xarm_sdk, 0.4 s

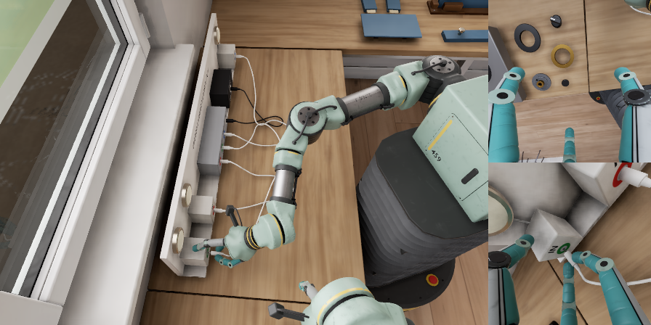R 719 -23 775, 64 -18 -74, -72 19 -67, 46, tips 0 -68 147, 10 7 147, -12 5 147. L 561 244 991, 0 0 -100, 0 -100 0, 142, tips 0 82 147, 71 -41 147, -71 -41 147. Base. Camera 684 253 1690, -11 -50 -86, -96 29 -4
right.set_servo_cartesian([718.5, -22.6, 774.8, -138.0, -0.3, -105.4])
right.set_gripper_position(278)
right.move_thumb(0.0, -68.3, 147.0)
right.move_index(9.8, 7.1, 147.3)
right.move_middle(-12.2, 5.1, 147.4)
left.set_servo_cartesian([560.9, 243.8, 990.9, 179.9, 0.1, 0.0])
left.set_gripper_position(850)
left.move_thumb(0.0, 82.0, 146.6)
left.move_index(71.1, -41.0, 146.5)
left.move_middle(-71.1, -41.1, 146.5)
base.move(0.0, 0.0, 0.0)

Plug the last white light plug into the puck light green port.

right.set_servo_cartesian([722.7, -24.7, 774.9, -137.9, -0.3, -105.5])
right.set_gripper_position(189)
right.move_index(-0.5, 4.6, 142.4)
right.move_middle(-2.1, 3.9, 143.3)
left.set_servo_cartesian([561.1, 243.7, 990.7, 180.0, 0.1, 0.0])
base.move(0.1, 0.1, 0.0)
